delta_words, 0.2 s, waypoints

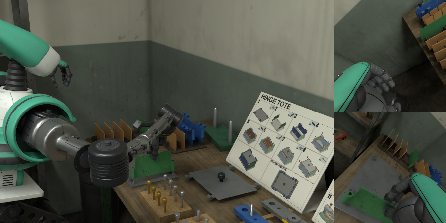R -50 574 1286, -3 99 10, -38 -11 92, 0, tips 15 40 124, 24 51 125, 7 53 125, -10 43 56, -22 41 51. L -475 432 1757, 0 100 0, -82 0 -57, 31, tips 15 -24 124, 21 -70 125, 4 -70 125, -12 -71 122, -28 -72 109. Base. Camera 664, 0 31 95, 100 0 0

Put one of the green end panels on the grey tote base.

R left 1 down 5 tipaway 1 cw 1 tipright 1t503516494i498492497m499492495r500500500l501499501 L left 1 close 1t500500500i500500500m500500500r500500500l500500500 B500500500
